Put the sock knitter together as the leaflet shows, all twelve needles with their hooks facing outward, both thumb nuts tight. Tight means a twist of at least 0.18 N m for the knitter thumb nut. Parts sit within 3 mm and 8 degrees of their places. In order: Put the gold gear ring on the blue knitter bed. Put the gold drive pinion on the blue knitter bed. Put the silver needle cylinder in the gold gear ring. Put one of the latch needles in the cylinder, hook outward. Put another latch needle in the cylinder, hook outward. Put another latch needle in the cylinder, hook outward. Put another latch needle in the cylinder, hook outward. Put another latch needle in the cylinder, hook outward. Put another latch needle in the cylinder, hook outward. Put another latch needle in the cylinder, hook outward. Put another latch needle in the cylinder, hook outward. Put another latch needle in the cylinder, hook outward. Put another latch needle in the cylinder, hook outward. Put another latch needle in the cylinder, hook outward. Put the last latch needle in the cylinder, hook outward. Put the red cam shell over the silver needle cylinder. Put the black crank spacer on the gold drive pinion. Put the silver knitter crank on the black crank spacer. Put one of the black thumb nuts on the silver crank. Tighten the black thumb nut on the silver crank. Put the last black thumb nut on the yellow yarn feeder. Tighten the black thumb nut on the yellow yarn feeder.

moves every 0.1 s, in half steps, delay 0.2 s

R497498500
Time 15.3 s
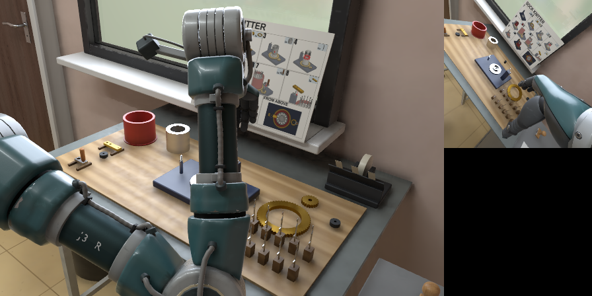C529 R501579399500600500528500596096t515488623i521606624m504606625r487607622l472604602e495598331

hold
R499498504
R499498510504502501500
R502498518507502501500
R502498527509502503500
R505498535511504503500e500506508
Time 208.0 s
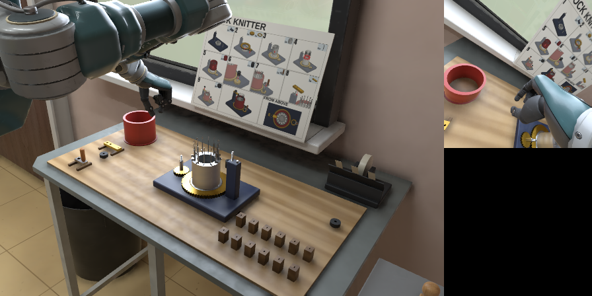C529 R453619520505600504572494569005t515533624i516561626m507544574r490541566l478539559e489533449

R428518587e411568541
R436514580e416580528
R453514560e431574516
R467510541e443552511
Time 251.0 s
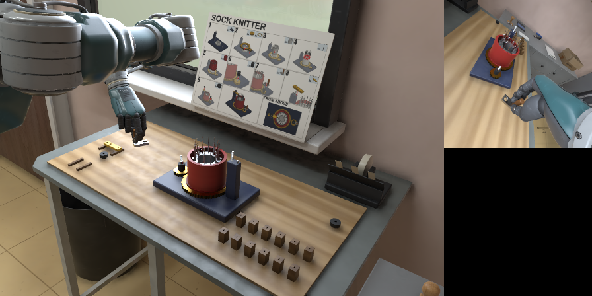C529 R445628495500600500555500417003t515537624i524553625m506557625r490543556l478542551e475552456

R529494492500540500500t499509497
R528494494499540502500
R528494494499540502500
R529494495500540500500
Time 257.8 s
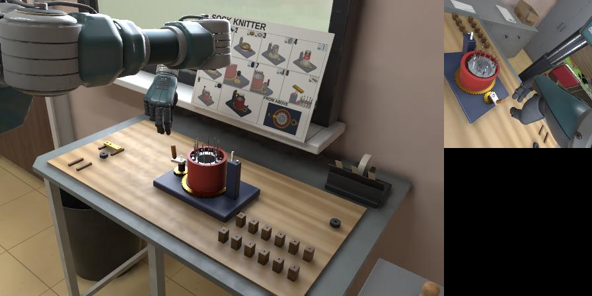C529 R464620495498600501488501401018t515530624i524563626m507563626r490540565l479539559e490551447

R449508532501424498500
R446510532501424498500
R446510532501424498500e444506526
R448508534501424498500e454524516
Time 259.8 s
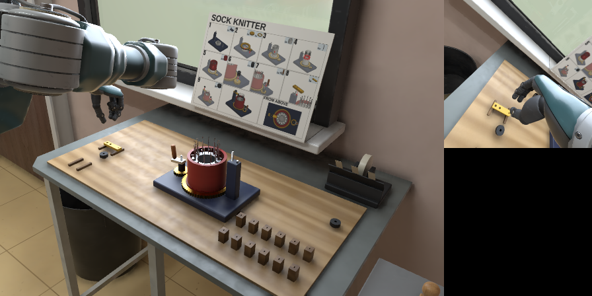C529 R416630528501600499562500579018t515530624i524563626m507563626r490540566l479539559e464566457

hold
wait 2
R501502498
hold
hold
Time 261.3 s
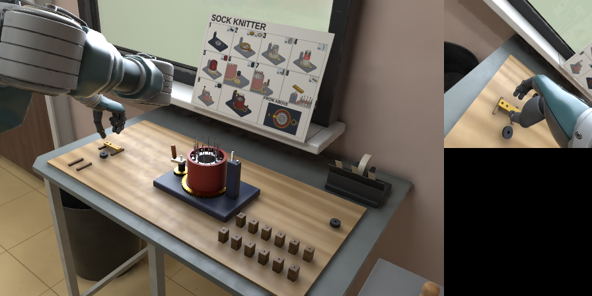C529 R416644529500600499561501580033t515523624i524571626m507571626r490540566l479539559e461576454

R499524497
hold
hold
hold
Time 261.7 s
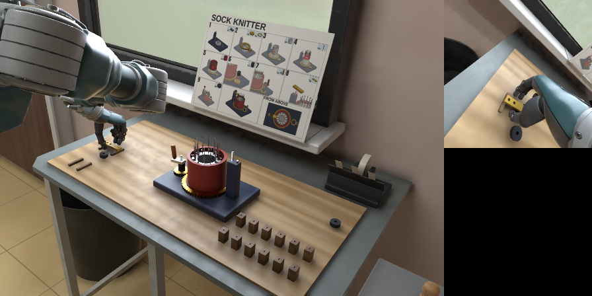C529 R416653528500600499561500580033t515523624i524571626m507571626r490540566l479539559e459579453

R498500499
Rt500503500i500495500m500496500
Rt500505500i500493500m500494500
R501502498t500505500i500493500
Rt500505500i500493500m500494500
Rt500504500i500493500m500494500
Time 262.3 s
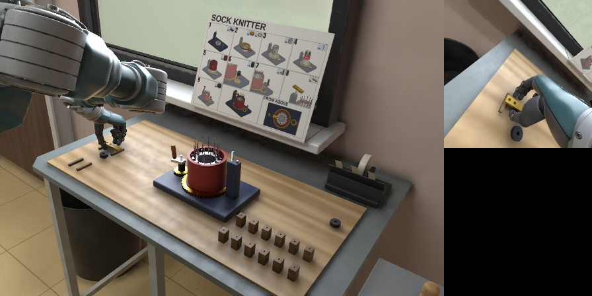C529 R416653528500600500561500580028t515525624i524567626m507568626r490540566l479539559e458579453

R498500499t500504500i500493499m500494499
Rt500504500i500492499m500494499
Rt500499500i500498499m500494500
Rt500505499i499497499m500499500
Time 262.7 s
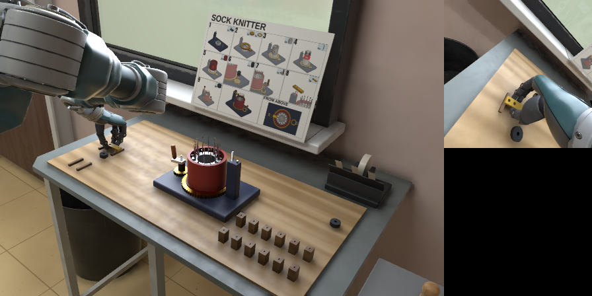C529 R416653528500600500561500580016t515529625i524559626m507561626r490540566l479539559e458579453

Rt501513496i498495498m499497498r500500498l500500498
Rt502521493i498492497m499495496r500500497
Rt502521494i498490497m499492496l501500497
Ri498489496r500500497
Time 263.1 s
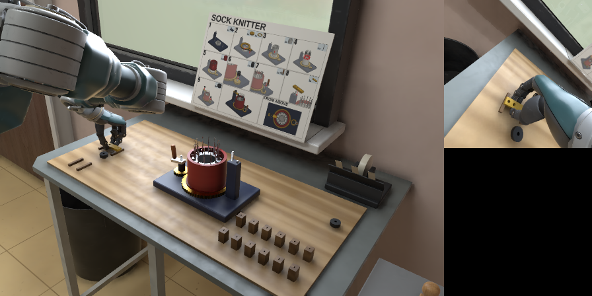C529 R416653528500600500561500580014t515529625i524558626m507559626r490540566l479539559e458579453

Rt503518494m500491496r500500497l501501498
Rl500500498
R499498497t503519494r500500497l500500498
R499480497
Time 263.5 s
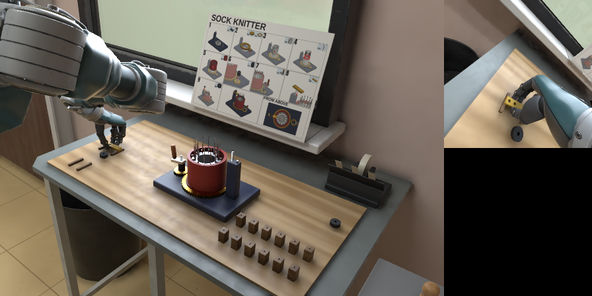C529 R416653528500600500561500580013t515531624i524558626m506559625r490540561l479540556e458579453

R499458497500502500500r500501497l500501498
R505440496502506501500
R513438487500514500500
R527446479500526500500r500501498l500501498
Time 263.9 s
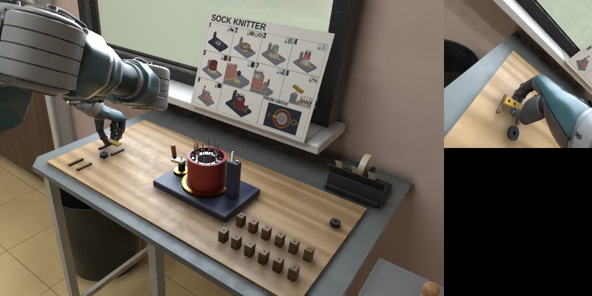C529 R416648528500600500561500579013t515531624i524558626m507559625r490541559l479540553e460578453

R534458472500536500500e519498496
R541470469500540500500
R539478468498540499500r499501499
R541482469498540499500
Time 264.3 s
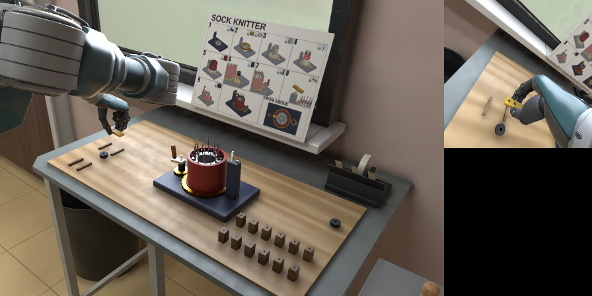C529 R422638524500600501576500565013t515531624i524558626m507559625r490542556l478542551e465574453

R541482469498540499500e516482501
R539482468500540500500e519466507
R538480470500540500500e520456510
R541482469498542499500e521456508
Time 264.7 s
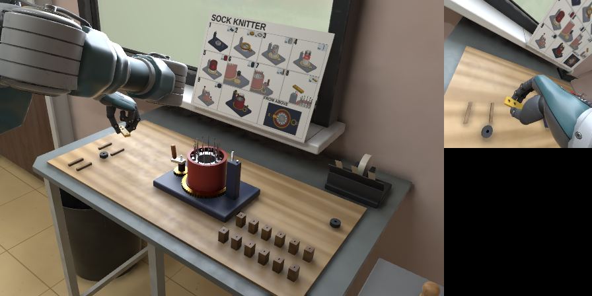C529 R431634518500600500591500542013t515531624i524558626m507559625r490542556l478542551e469574452

R541480469498542499500e518456509
R539480468498540499500e520456506
R539480468498540499500e518456505
R539480468497540501500e519456503
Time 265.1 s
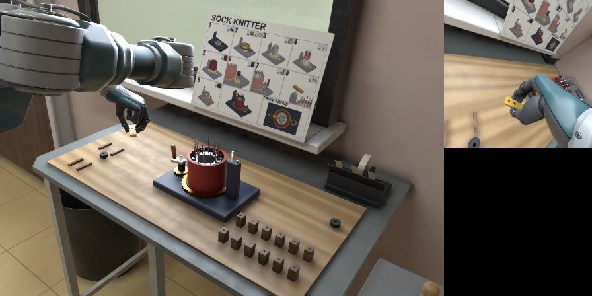C529 R439630511500600500599500513013t515531624i524558626m507559625r490542556l478542551e473565454

R541480469499540502500e521454501
R541480469500540500500e523452498
R540480471500542500500e521454497
R538480470498542499500e520460494
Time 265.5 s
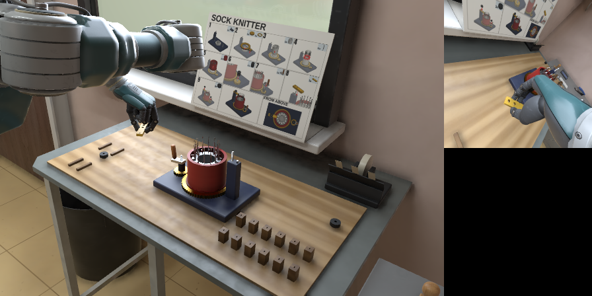C529 R448626505499600500599501485013t515531624i524558626m507559625r490542556l478542551e478556454

R540478471498540499500e523464491
R540480471498540499500e525468487
R540480471500540500500e525478487
R538480470499540502500e527474484
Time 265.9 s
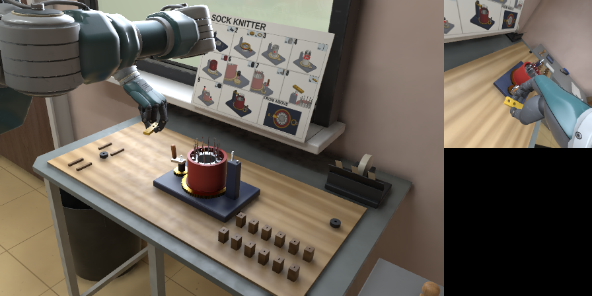C529 R457622499500600500590500457013t515531624i524558626m507559625r490542556l478542551e483547453

R539480468499540502500
R537482467498542499500
R536480469498540499500
R538480470500540500500
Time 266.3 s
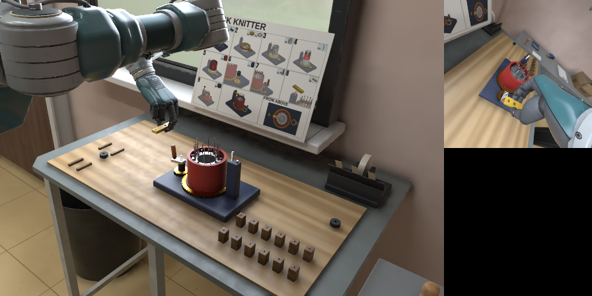C529 R465619493499600500574501433013t515531624i524558626m507559625r490542556l478542551e489542449

R540480471500540500500
R539482468500540500500
R539484468500540500500
R539486468500540500500
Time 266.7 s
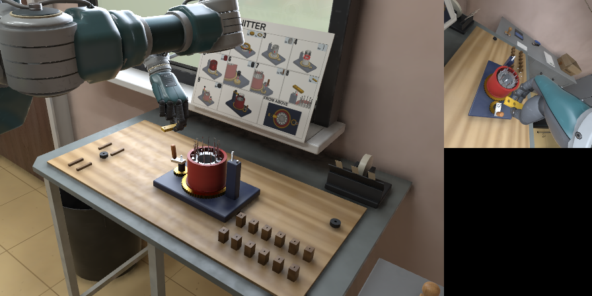C529 R474615487500600500552501414013t515531624i524558626m507559625r490542556l478542551e496541443

R538486470498542499500
R538488470498542499500
R538490470500540500500
R541492469500540500500
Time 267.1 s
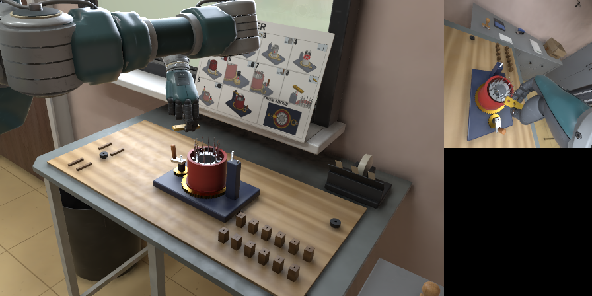C529 R482612480500600500525500403013t515531624i524558626m507559625r490542556l478542551e504540435

R538492470500540500500
R538494470500540500500
R538496470500540500500
R539498468500540500500
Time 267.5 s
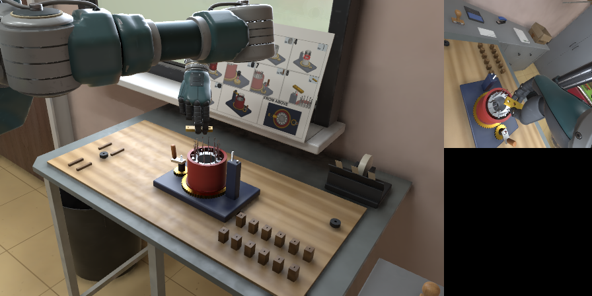C529 R491610474500600501496500400013t515531624i524558626m507559625r490542556l478542551e510541427

R539498468500540500500
R539496468500540500500
R538496470500540500500
R538500470500540500500t504519494r500501500
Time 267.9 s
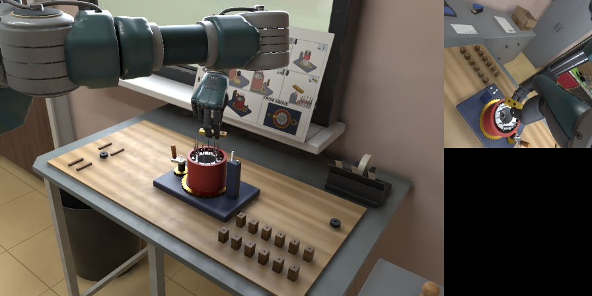C529 R499610468500600500468500405013t515531624i524558626m507559625r490542556l478542551e515541418

R535508470500538500500
R527522477500530500500
R517532485500520500500
R505524492
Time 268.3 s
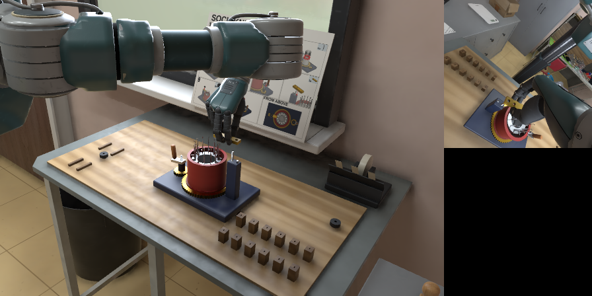C529 R507611462500600501443500418013t516530624i524558626m507559625r490543556l478542551e519542408

R499510497
hold
hold
hold
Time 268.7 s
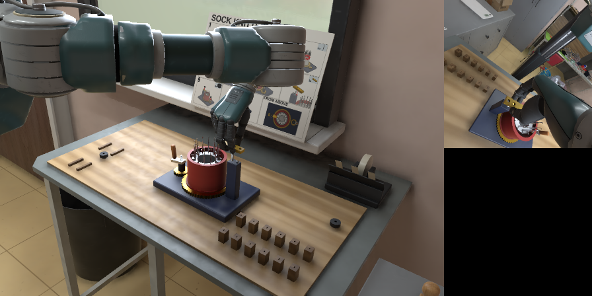C529 R509615461500600500438500421013t516530624i524558626m507559625r490543556l478542551e520544406

hold
R496496500
hold
hold
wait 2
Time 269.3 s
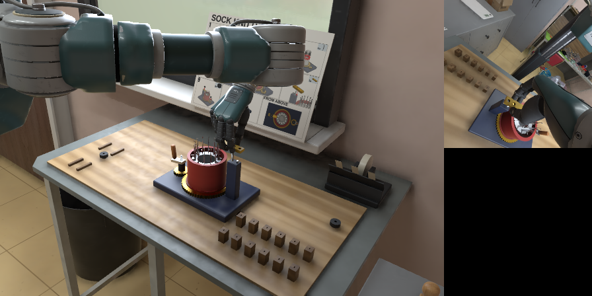C529 R509615461500600501439500421013t516530624i524558626m507559625r490543556l478542551e520544406

R494502498499506494500t501519494
R492508497499510490500
R492510497498508492500
R494510498
R496510500
R497510501
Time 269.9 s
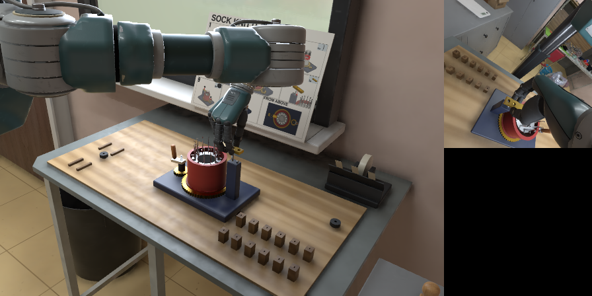C529 R508617461504600500435502424013t515530624i524558626m507559625r490543556l478542551e520544406

R498510499
R497510498
R498512499
R497512501
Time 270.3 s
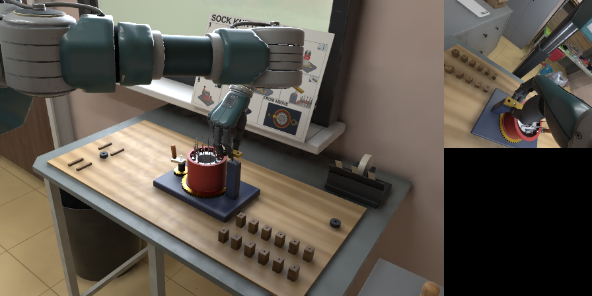C529 R508619461504600499435502424013t515531624i524558626m507559625r490543556l478542551e519545406

R496512500
R496512500
R498510499
R498510499
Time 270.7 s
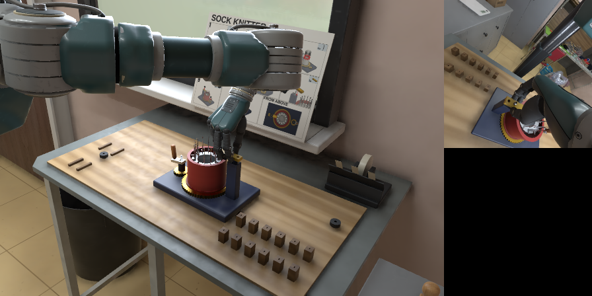C529 R508621461504600499435502424013t515531624i524558626m507559625r490543556l478542551e519547407

R498510499
R498498499i498490497m499493498
hold
hold
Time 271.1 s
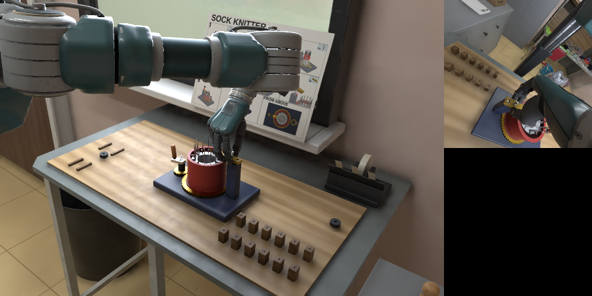C529 R508623460504600499435502424013t515530624i524557626m507558624r490543556l478542551e519547407

hold
hold
hold
Rt501514496i499493497m499495498
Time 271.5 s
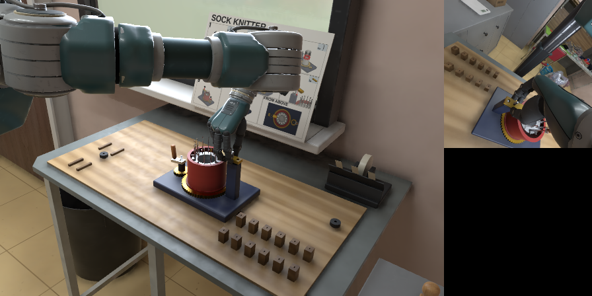C529 R508623461504600499435502424013t515530624i524558626m506559625r490543556l478542551e519547407

R496498500t500504499i500498499m500499499
Rt500499500i500501500m500501500
Rt500499500i500501500m500501500
Rt500498500i499502500m500502500
R498496499t500498500i500502500m500502500
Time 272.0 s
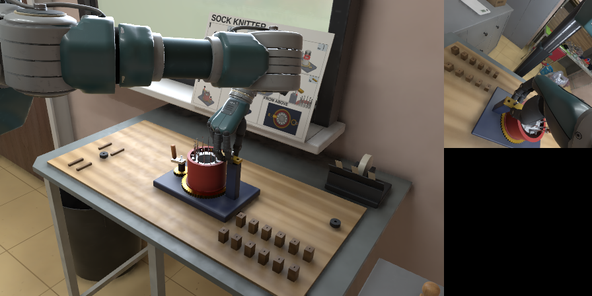C529 R508623461504600499435502424015t515529625i524559626m506560625r490543556l478542551e519547407

Rt500495500i499507500m500505500r500499502l500499501
Rt500497500i500507500m500505500r500497503l501498503
Rt500500499i500505499r500498506l501498506
R497496498r500500505l500500504
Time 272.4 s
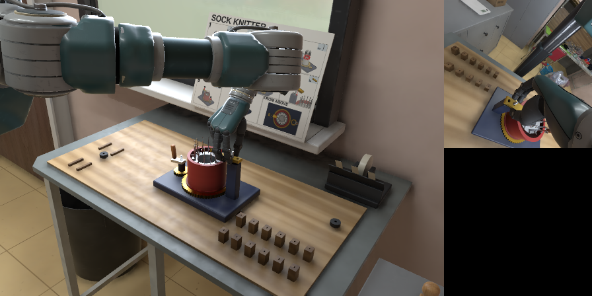C529 R508622461504600499435502424021t515526625i524562626m506562625r490543556l478541551e519547407

R497474498t500502500r500500503l500500502
R492450502r500500502l500500502
R468438517500506500500r500500502
R437444533500512500500r500500502
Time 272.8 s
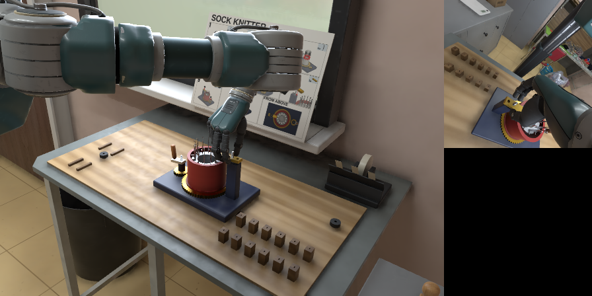C529 R508621460504600499435502424025t515526624i524567625m506566625r490541562l478540556e519546407

R405466554500518500500r500500502l500500502
R386492565501520503500
R377514567501522503500
R379524565501524503500r500499501l501500501e466516566
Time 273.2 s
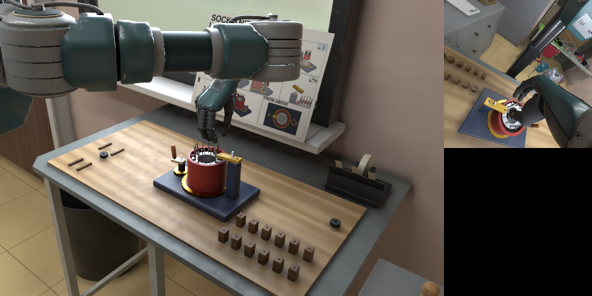C529 R497610467504600499429503429025t515527624i524567625m506566625r490541564l478540558e518543411

R380534564502524501500
R384542564502522501500
R384550564502520501500
R384552564503522502500
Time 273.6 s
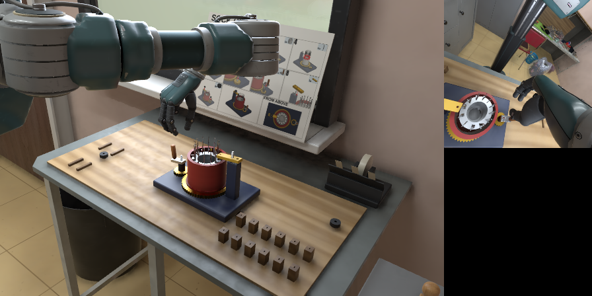C529 R473614481503600499419502441025t515527624i524567625m506566625r490540566l479539560e511546425

R382552563503522502500
R383552561503522502500
R383552561502522501500
R383552561502522501500
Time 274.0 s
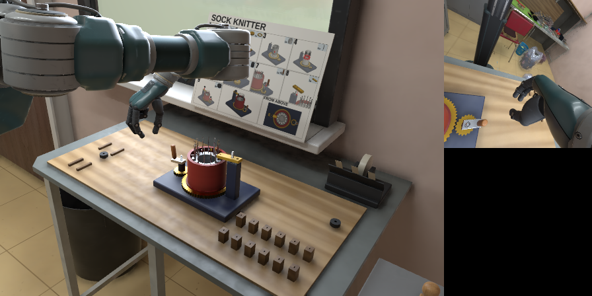C529 R450625494502600499411501454025t515527624i524567625m506566625r490540566l479539560e499554438

R389552560503520502500
R399548555504518500500
R418540543504514500500
R441528529503512499500
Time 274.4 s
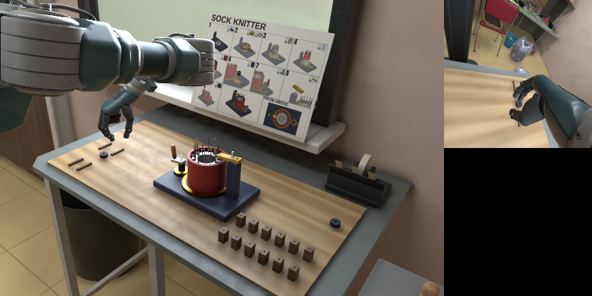C529 R426635507500600498405500468025t515527624i524567625m506566625r490540566l479539560e482562450

R470516517
hold
hold
hold
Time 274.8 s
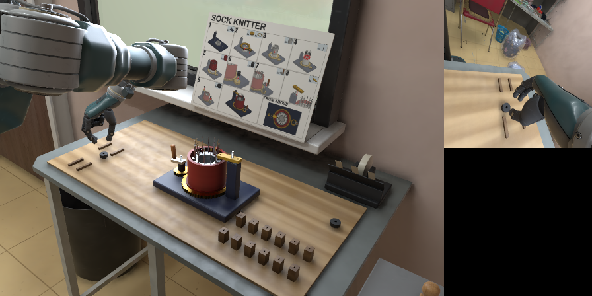C529 R413641514500600499403500476025t515527624i524567625m506566625r490540566l479539560e469566455

hold
hold
R499500497
hold
hold
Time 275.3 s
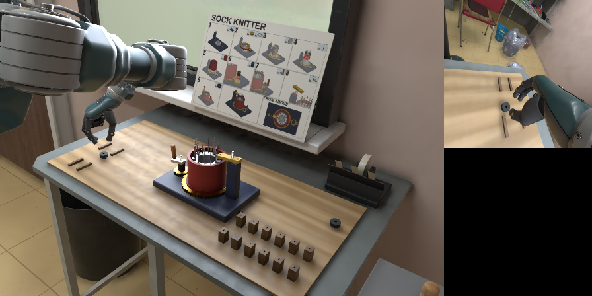C529 R414641515500600500403500476025t515527624i524567625m506566625r490540566l479539560e469567455

R498500499
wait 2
Rt500496501i500506502m500497498
Rt500484502i498518503m499484486
Rt500472501i497527501m499479469
Rt500469498i493530497m500481460
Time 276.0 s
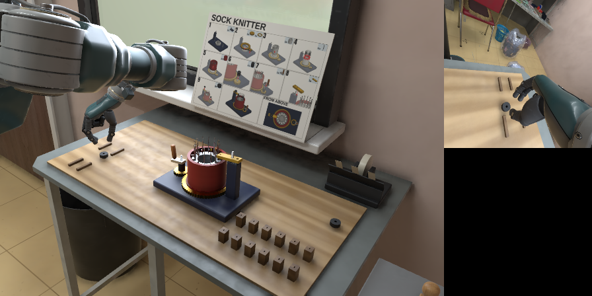C529 R414641515500600500403500476026t515526625i524568626m506566625r490540566l479539560e469567455

Rt500475497i494522496m501492468
Ri495512497m501500481
Rm500500491
Rm500500495
